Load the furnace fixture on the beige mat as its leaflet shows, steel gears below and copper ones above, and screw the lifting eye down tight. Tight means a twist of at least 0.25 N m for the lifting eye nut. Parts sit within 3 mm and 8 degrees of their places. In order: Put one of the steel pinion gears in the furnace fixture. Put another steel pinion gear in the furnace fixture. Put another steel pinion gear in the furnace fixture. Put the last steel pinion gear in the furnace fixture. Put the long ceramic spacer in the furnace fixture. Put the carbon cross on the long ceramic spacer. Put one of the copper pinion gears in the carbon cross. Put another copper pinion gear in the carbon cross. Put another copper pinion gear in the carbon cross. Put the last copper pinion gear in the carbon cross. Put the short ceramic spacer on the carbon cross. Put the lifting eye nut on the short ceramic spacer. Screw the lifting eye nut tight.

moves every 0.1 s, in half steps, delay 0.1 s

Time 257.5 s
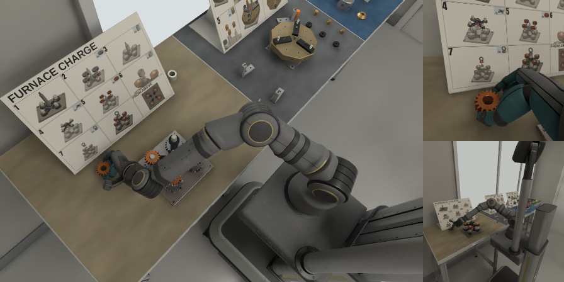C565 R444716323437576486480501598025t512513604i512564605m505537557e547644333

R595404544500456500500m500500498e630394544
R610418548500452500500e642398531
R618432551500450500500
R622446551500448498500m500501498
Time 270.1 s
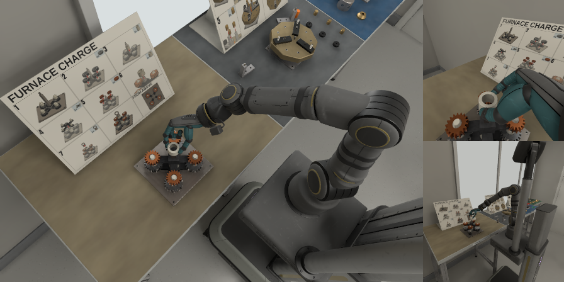C565 R494687329475577441408500539015t513520604i512558605m506538553e590612317

R500530502
R500534502
R500536502
R500538502
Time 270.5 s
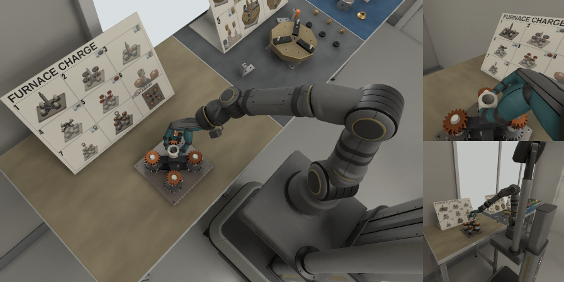C565 R494692329475577441408500539015t513520604i512558605m506538553e589613320

R500534502
R500528502
hold
R500508500
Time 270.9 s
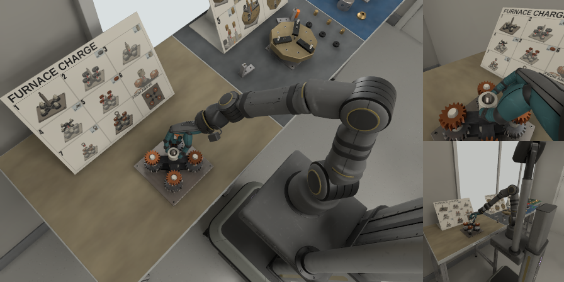C565 R494697329475577441408500539015t513520604i512558605m506538553e588614326

Rt500514496i503486496
hold
hold
hold
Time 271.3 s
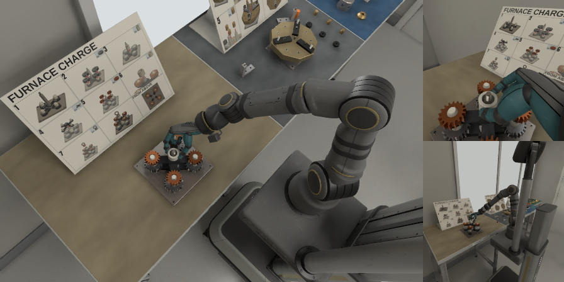C565 R494698329475577441408500539015t512520604i513558605m506538553e588615326

Rt500511498i501490498
Rt500504499i500496499
R500500502t500499500i500501500
Rt500499500i500501500
Rt500498500i500501500
Rt500498500i500502500
Rt500494500i500506500m500500501
Rt500494500i500507500m500499505
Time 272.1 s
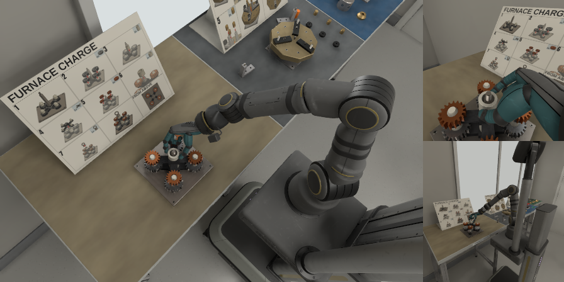C565 R494698329475577441408500539020t512517604i513561605m506538553e588615326

Rm500498506
Ri499503500m500499506
Rm500500505
hold
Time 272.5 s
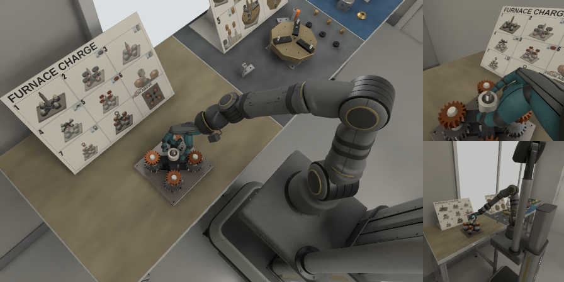C565 R494698329475577441408500539027t512512604i513567605m506536559e588615326

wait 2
R500498502m500500501
R503494506
R507488511
R521478530
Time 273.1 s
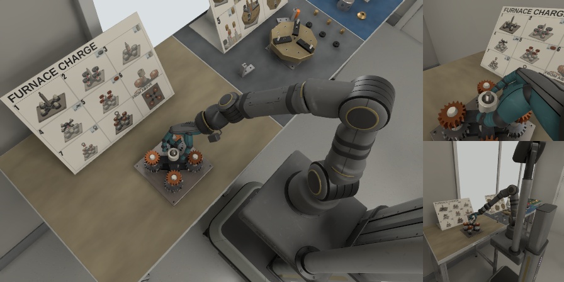C565 R494698329475577441408500539028t512511604i512568605m506536562e588615326

R539468548502500498500
R564468568508502495500
R585474579515504492500
R600484586521506490500
